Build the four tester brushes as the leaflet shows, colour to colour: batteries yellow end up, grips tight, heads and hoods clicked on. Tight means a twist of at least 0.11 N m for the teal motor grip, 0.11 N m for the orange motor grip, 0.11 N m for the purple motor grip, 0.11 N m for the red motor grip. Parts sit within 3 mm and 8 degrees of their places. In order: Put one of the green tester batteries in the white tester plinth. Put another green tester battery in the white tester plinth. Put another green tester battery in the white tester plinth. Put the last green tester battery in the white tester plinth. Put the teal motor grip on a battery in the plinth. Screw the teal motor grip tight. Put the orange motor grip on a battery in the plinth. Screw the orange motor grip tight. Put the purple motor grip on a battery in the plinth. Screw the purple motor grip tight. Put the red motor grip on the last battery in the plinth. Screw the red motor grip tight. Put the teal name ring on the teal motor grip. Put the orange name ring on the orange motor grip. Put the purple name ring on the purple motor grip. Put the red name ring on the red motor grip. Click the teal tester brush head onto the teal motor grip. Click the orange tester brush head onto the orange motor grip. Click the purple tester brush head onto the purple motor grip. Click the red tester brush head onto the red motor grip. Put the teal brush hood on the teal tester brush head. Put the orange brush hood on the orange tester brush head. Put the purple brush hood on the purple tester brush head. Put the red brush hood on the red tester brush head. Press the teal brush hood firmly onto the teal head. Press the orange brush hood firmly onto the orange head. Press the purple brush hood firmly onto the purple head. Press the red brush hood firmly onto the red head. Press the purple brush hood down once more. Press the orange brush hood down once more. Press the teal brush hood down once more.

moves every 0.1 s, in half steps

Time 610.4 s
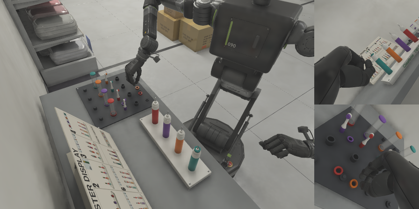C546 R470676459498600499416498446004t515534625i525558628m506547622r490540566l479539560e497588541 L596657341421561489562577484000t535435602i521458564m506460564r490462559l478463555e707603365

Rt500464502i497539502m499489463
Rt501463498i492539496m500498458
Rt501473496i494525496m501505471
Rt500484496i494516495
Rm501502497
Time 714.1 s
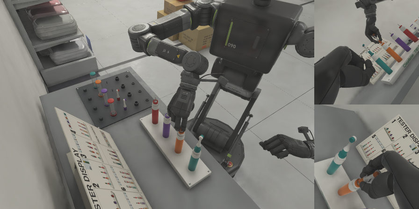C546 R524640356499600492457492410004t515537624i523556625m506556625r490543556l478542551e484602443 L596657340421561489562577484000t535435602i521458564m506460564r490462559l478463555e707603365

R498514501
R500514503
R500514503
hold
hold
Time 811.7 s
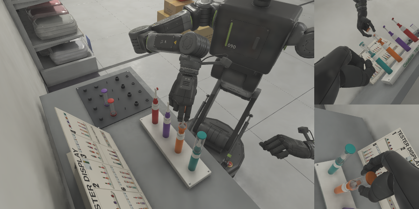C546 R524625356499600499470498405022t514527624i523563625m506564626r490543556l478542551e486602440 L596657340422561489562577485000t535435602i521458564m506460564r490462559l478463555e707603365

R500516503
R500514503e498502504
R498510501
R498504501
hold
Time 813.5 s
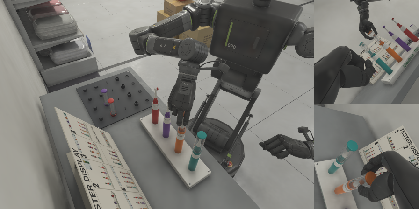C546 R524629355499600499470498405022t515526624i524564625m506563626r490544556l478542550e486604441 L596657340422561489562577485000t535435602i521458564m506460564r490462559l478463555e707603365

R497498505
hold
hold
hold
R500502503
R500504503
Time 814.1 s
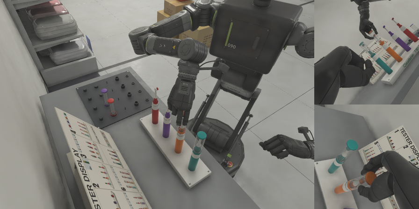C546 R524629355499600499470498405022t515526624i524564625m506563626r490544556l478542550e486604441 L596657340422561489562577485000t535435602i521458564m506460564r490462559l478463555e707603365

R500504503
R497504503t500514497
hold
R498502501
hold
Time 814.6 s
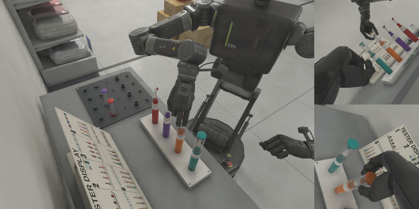C546 R524631355499600499470498405022t515527625i524564625m506564626r490543556l478542550e486605442 L596657340422561489562577485000t535435602i521458564m506460564r490462559l478463555e707603365

hold
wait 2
R501500502501500502500
R503500500
R503500500501500502500
R501498502501500502500
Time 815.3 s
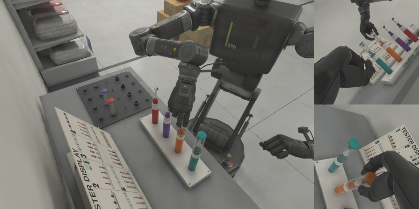C546 R524631355498600499470499405022t514527625i524564625m506564626r490544556l478542550e486605441 L596657340422561489562577485000t535435602i521458564m506460564r490462559l478463555e707603365

hold
hold
hold
R498500501
R498502501
hold
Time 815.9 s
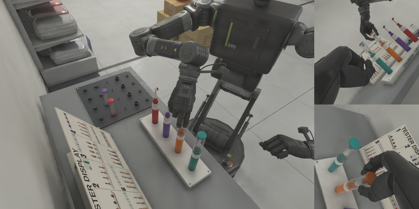C546 R524632355498600500470499405022t514527625i524564625m506564626r490544556l478542550e486605441 L596657340422561489562577485000t535435602i521458564m506460564r490462559l478463555e707603365

R498502504
R500502503
R500502503
hold
hold
hold
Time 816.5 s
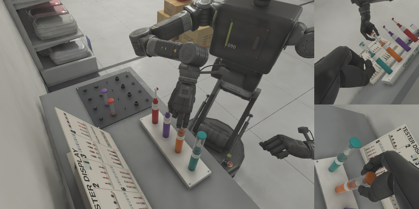C546 R524632355498600500470499405022t514527625i524564625m506564626r490544556l478542550e486605441 L596657340422561489562577485000t535435602i521458564m506460564r490462559l478463555e707603365

R498500501t501518495i499492498m500491497l500500501
R498502501t502519494i499491497m500491496
R500504503
Ri498491497
R500502503
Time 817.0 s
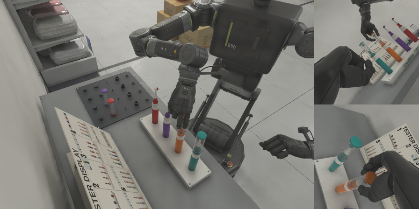C546 R524633355498600500470499405022t514527624i524563625m507564626r490544556l478542551e486605441 L596657340422561489562577485000t535435602i521458564m506460564r490462559l478463555e707603365

R501504502
hold
R498506501t502522494i498490497m499490496l501500500
R498506501t503524492i498489496m499489495
R498508501t503527491i498488496m499487495
hold
R498510501t503526491m500488495
R497512503
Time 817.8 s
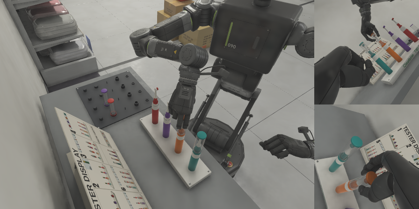C546 R524634355498600499470499405021t514527624i523563625m506563625r490544556l478542551e486606441 L596657340421561489562577484000t535435602i521458564m506460564r490462559l478463555e707603365

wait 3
R498508501t503523493i499489497m499489496
R498506501t503522493i499490497m499490496
R498504501t503521494
R498500501t503520494i498491497
R498498501t503519494m500491496
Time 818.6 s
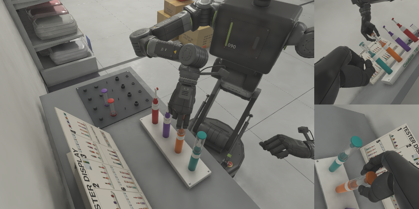C546 R524633355498600500470499405021t514527624i524563625m506563625r490544556l478542551e486606441 L596657340421561489562577484000t535435602i521458564m506460564r490462559l478463555e707603365

R498496501t502519495m500491497
R498494501
R498492501
R498492501t502513497i499494499m500494498
Rt502515496i499493498m500493497
Rt502518495m500492497
Rt502519494i498491497
hold
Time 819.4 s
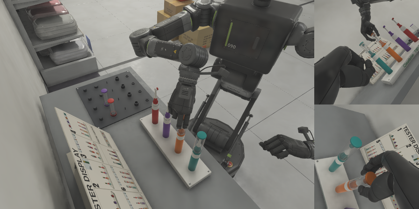C546 R524633355498600500470499405022t515527624i523563625m506563626r490544556l478542551e486606441 L596657340422561489562577485000t535435602i521458564m506460564r490462559l478463555e707603365

Rt502515496i499494498m500494497
Rt501505499i500498499m500498499
Rt500499500i501500500m500501500
Rt500498500i500501500
Rt500498500i500502500m500502500
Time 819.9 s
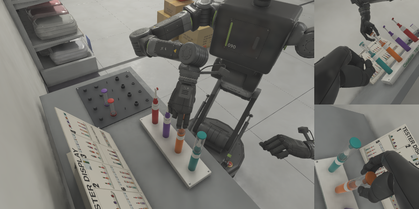C546 R524632355498600500470499405026t515525624i524565626m506565626r490544556l478542551e486605441 L596657340422561489562577485000t535435602i521458564m506460564r490462559l478463555e707603365

R500498503t500498500i499502500m500502500
Rt500495500i500506500m500507500r500499501l500499501
Rt500494500i500508500m500509499r500500503l500500503
Rt500496500m500506499r500499504l500499503
Rt500499500r500498507l501498506
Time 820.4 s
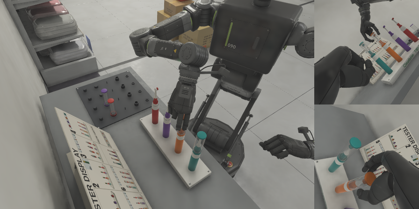C546 R524632355498600500470499405040t515519624i524574625m507574625r490542560l478541554e486605441 L596657340422561489562577485000t535435602i521458564m506460564r490462559l478463555e707603365

hold
Rr500500502l500500503
Rr500500502l500500502
hold
Rr500499502
hold
R500490503
R500480503
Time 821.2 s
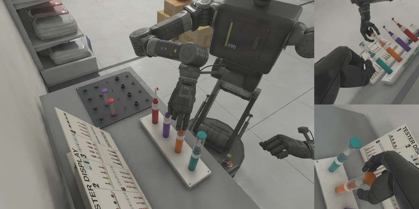C546 R524632355498600500470499405040t515519624i524574625m507574625r490540566l479539559e486605441 L596657340422561489562577485000t535435602i521458564m506460564r490462559l478463555e707603365

R500466503
R497456503
R497444503
R494442508
R477456529e484474521
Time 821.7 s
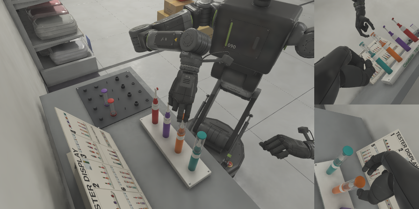C546 R524620355498600500470499404040t515519624i524574625m507574625r490540566l479539559e486599439 L596657340421561489562577485000t535435602i521458564m506460564r490462559l478463555e707603365

R459480554e468488552
R444494574
R439498583500500497500
R437500585
R437500585
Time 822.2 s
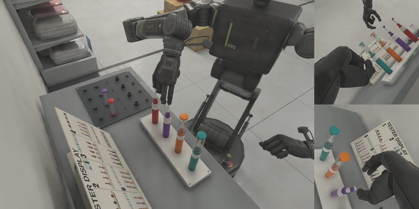C546 R510618373499600499470499405040t515519624i524574625m507574625r490540566l479539559e477599459 L596657340421561489562577484000t535435602i521458564m506460564r490462559l478463555e707603365

R435500584
R432500584
R430502585500500497500e492492617
R427504585
R422512579
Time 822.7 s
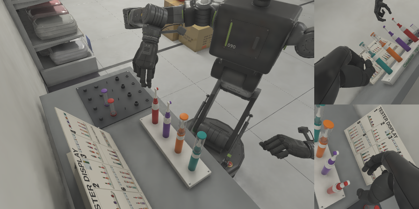C546 R492618395500600499470499405040t515519624i524574625m507574625r490540566l479539559e473599488 L596657340421561489562577484000t535435602i521458564m506460564r490462559l478463555e707603365

R419522569502500499500
R415526557
R413532548
R413536542
R410538542
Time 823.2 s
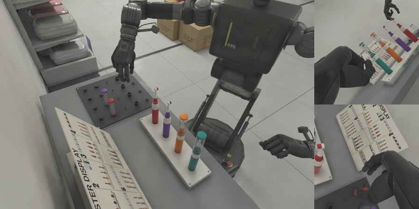C546 R470626410500600500470500405040t515519624i524574625m507574625r490540566l479539559e478597510 L596657340421561489562577484000t535435602i521458564m506460564r490462559l478463555e707603365

R409538543
R407540545
R410538542
R415538538
R430544531
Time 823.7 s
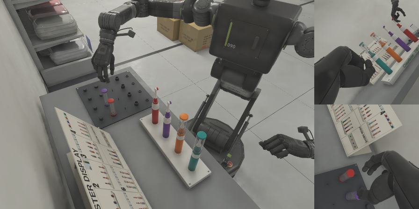C546 R446636420501600500470500405040t515519624i524574625m507574625r490540566l479539559e480596517 L596657340422561489562577484000t535435602i521458564m506460564r490462559l478463555e707603365

R446552526
R467554519
R480554514
R491550508
R498542501
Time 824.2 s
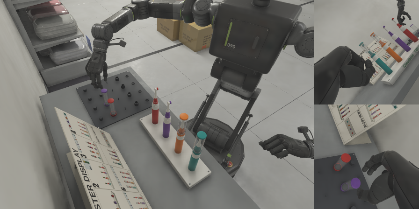C546 R438651425500600500470500405040t515519624i524574625m507574625r490540566l479539559e481598517 L596657340422561489562577484000t535435602i521458564m506460564r490462559l478463555e707603365

R500530500
R502520499
R502510499
hold
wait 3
R500498497
